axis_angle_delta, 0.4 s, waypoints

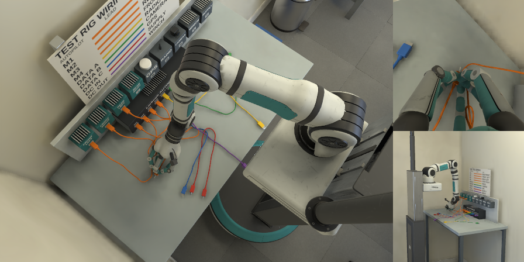R 420 334 900, -9 75 -65, 97 -9 -23, 6, tips 0 -10 142, 6 -2 140, 6 8 141, -3 14 143, -11 -11 143. Base. Camera 192 420 2126, 16 -24 -96, -79 -61 2

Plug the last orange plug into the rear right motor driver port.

position: -0.1 0.0 1.3; rotation: 0.15 0.28 0.95 0.1; gripper: 0.7; thumb: 0.0 1.5 -1.1; index: -2.0 0.6 -1.7; middle: -1.4 -1.9 -1.8; ring: 1.2 -2.6 -2.2; little: 2.4 1.7 -2.2
base: 0.0 0.0 0.0
